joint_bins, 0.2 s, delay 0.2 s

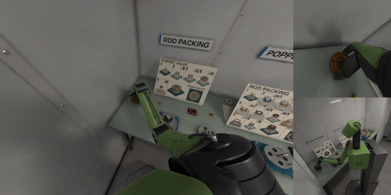R joints 27 3 87 -77 4, 629 -186 45, 0 0 -100, 100 -8 0, 89, tips 17 1 125, 22 105 124, 4 105 125, -23 93 123. Torso joints 747. Base. Head -26 49. Camera 122 -35 650, 59 -29 -75, -44 -90 0

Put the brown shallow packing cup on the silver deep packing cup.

128 128 129 126 128 196 128 128 128 128 128 128 128 128 128 128 128 128 143 128 128 128 128 128
